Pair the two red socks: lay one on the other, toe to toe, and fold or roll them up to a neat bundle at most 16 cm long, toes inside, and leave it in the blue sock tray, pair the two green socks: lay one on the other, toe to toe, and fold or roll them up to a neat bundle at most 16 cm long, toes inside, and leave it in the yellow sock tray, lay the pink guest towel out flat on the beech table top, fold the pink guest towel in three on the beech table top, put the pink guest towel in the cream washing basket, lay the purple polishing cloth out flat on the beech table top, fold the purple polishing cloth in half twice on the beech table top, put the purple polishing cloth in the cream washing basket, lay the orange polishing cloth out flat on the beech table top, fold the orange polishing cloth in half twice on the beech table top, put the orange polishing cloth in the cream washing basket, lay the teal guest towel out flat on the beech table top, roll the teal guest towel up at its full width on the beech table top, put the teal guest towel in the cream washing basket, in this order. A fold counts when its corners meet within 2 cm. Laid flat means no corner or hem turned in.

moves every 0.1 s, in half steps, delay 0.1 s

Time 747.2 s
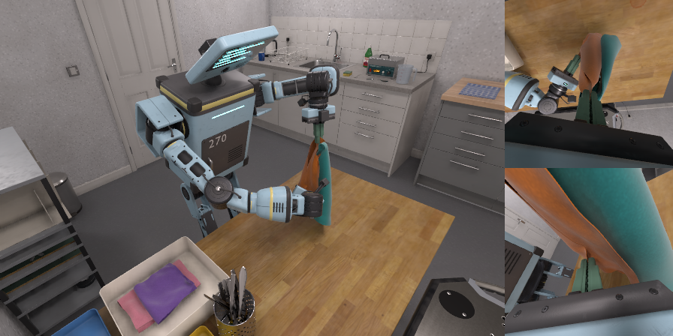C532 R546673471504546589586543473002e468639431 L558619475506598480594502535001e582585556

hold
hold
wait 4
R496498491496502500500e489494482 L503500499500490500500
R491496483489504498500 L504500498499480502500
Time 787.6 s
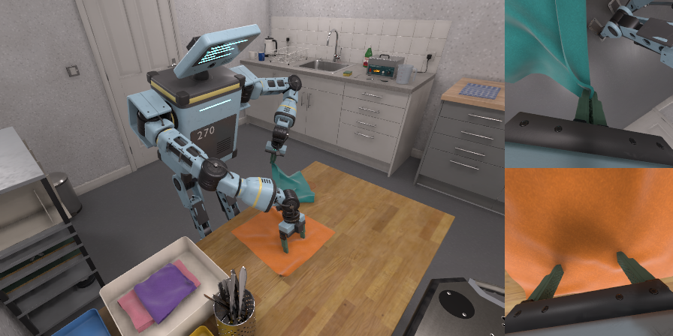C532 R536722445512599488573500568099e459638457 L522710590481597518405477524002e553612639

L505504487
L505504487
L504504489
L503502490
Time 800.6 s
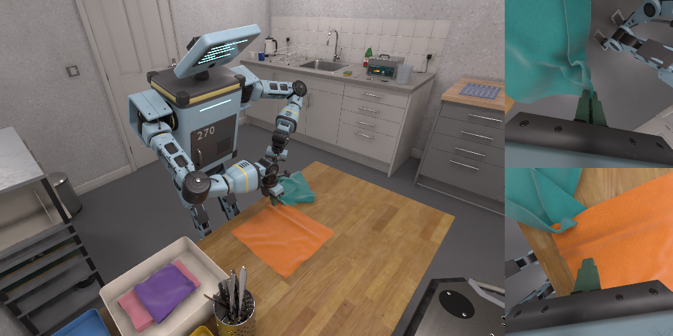C532 R518704491514599509558499418000e444644446 L523711575485598515405482524002e559618628

R500500500500500500500 L504500465497498498500
L504502465498498496500
L502502469498500496500
L503502471
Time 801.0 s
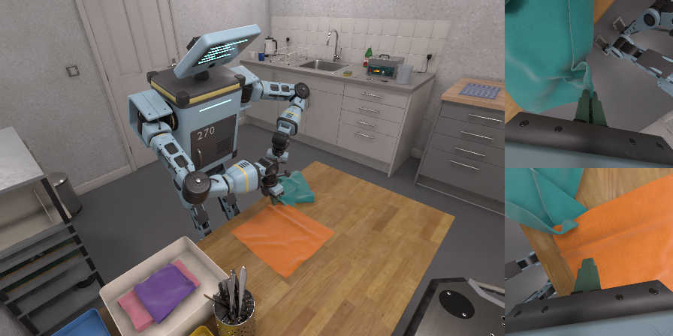C532 R518704491514598510557500418000e444644446 L524711568487598513404484524002e561619621

L505502475497500498500
L505502475497500498500
L505502480498498496500
L503502483498498496500
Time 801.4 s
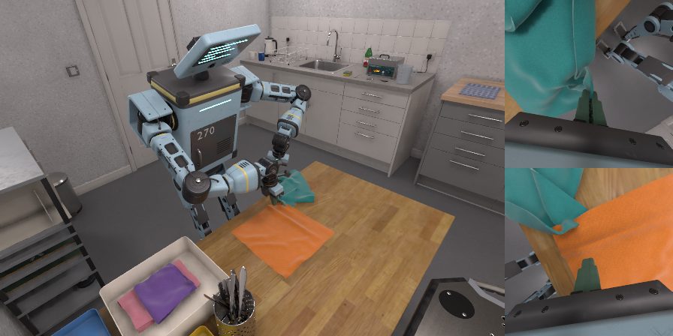C532 R518704491514598510557500418000e444644446 L525711562489599511404486525002e563621617

hold
L502500497
hold
hold
L500500500
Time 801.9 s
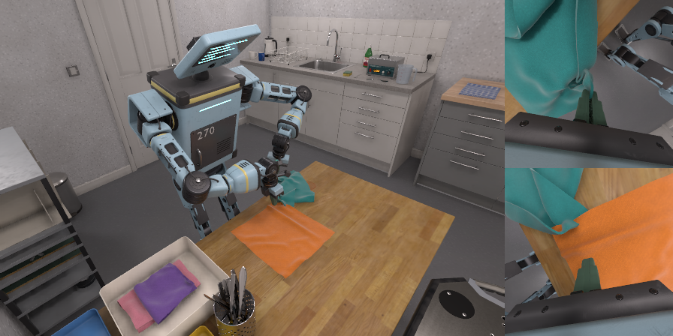C532 R518704491514598510557500418000e444644446 L525712560490599510404488524002e563621615

hold
R500500500500498500514
R501500510499490502508
R504500521497480501508
R508500530497474501500
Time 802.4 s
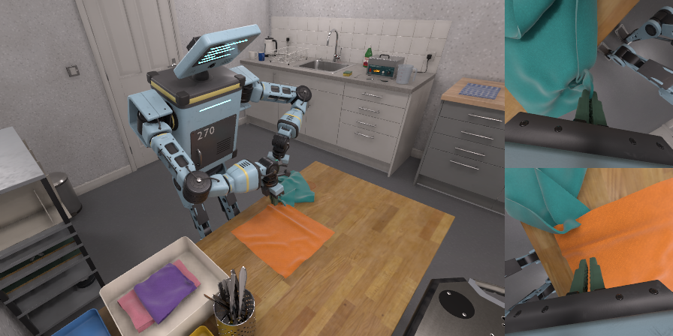C532 R518704492514599510560500420006e445644447 L525712560490599510404488524002e563621615

R509500533496472502507
R509498540496474502500
R509496544496474502506
R508498546496474502500
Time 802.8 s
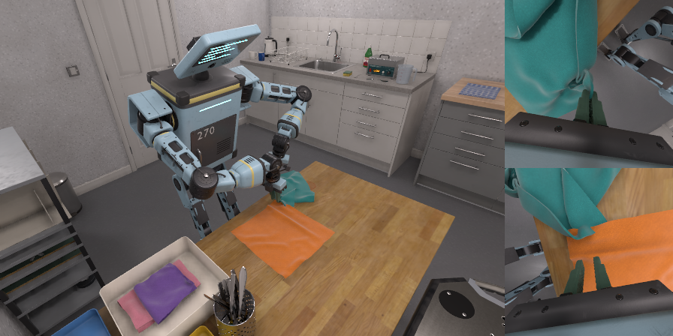C532 R520704500510599510576499435024e451643451 L525712560490599510404488524002e563621615

R509500549497474501507
R508504551499474502500
R506508550498474503506
R503510546496474502500
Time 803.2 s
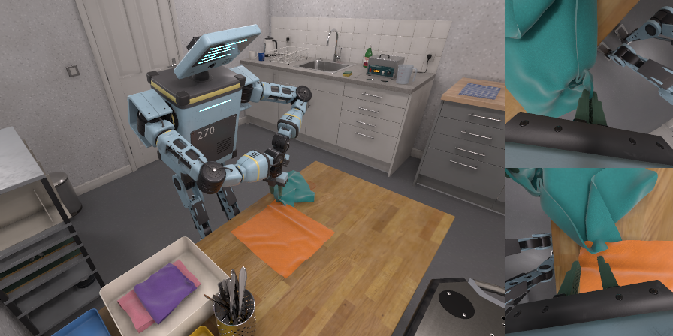C532 R522704511507599510587499451037e457642458 L525712560490599510404488524002e563621615

R504512541497474501506
R502516536497474501500
R501518531497474501506e518496529
R499520522496474502500
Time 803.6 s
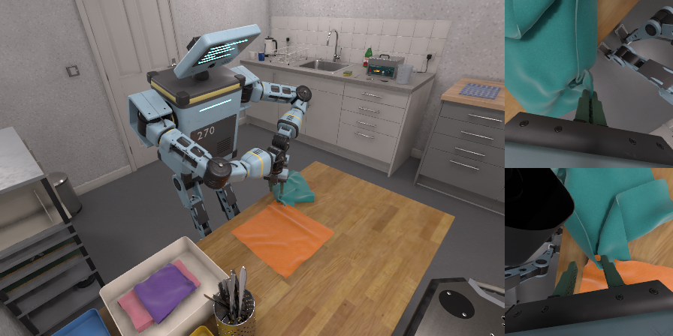C532 R523707518504600508594499467044e461642466 L525712560490599510404488524002e563621615

R500522516497476501500
R498528508499486502500
R499532502
R500532500
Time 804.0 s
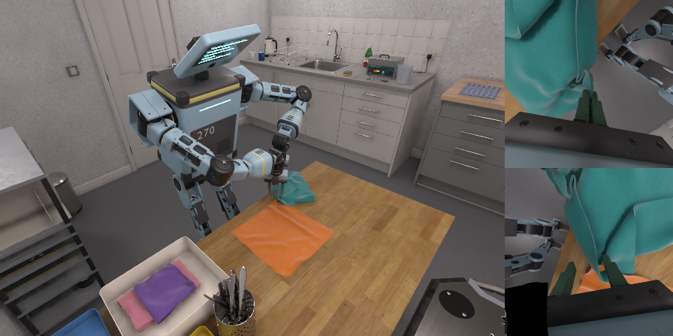C532 R522712522501600507598500482050e463642470 L525712560490599510404488524002e563621615

R501528498
R501516498
hold
hold
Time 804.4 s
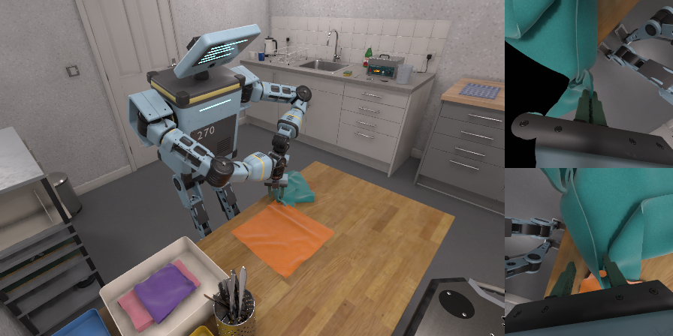C532 R523718522501600507598500482050e463645472 L525712560490599510404488524002e563621615

hold
R500500500500498500488
hold
hold
hold
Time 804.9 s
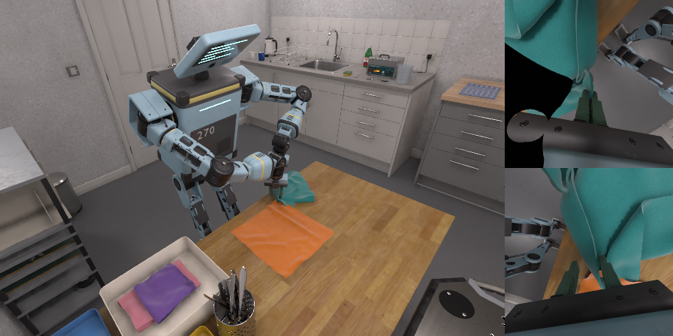C532 R523718522501600507599500483038e463645472 L525712560490599510404488524002e563621615

R500498500500500500490
hold
R500496500500502500490
R498494499
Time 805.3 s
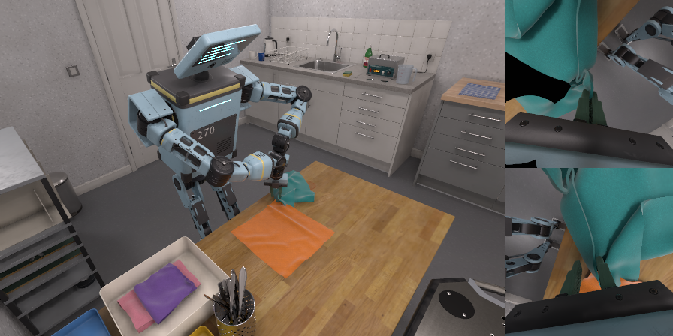C532 R522717522501600507599500483021e463645472 L525712560490599510404488524002e563621615

R498494499500500500491
R497496501
hold
R500498500
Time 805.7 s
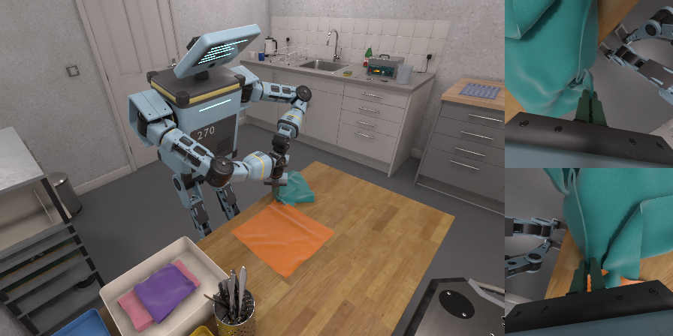C532 R522716522501600507599500483007e463644472 L525712560490599510404488524002e563621615

R500500500500500500495
R500500500
hold
hold
R500500500500498500500
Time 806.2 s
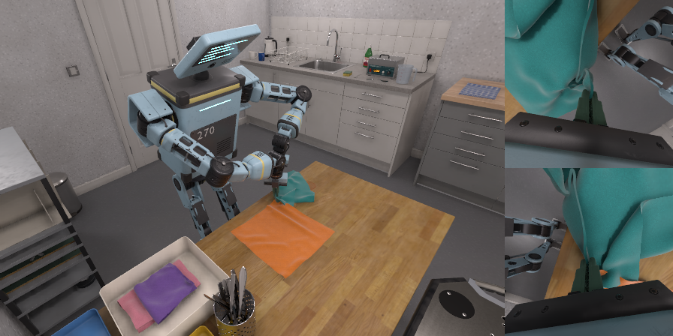C532 R522716522501600507598500483003e463644472 L525712560490599510404488524002e563621615

R498500499498486499500
R494500499498474499500
R493500500498468499500
R491500499498466499500
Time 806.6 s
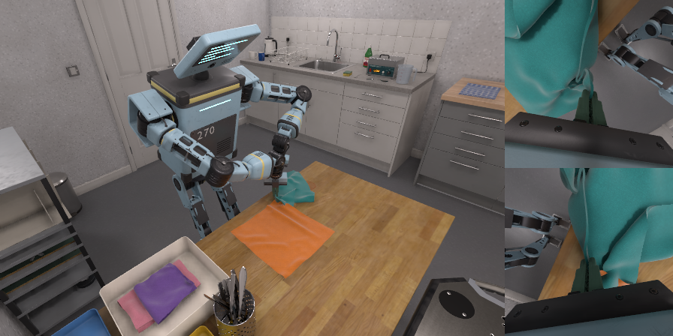C532 R521716522501600506600499495003e463644471 L525712560490599510404488524002e563621615

R489500498498466499500
R490502497498468499500
R490502497498468499500
R490502497498466499500e505488491
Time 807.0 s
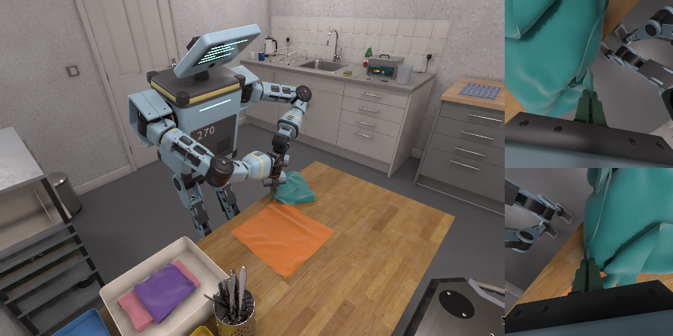C532 R519716521500600505598499520003e463643470 L525712560490599510404488524002e563621615

R489504496498466499500
R489504496497470501500
R492502498497482501500
R497500501500494500500
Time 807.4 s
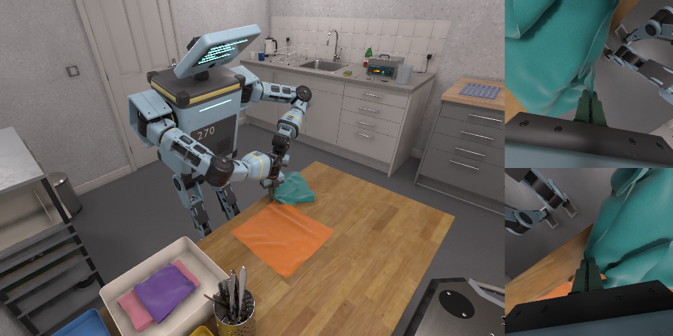C532 R517717520500600503591499541003e463641468 L525712560490599510404488524002e563621615

hold
hold
hold
R499500497504492493500
R498502496510484487500
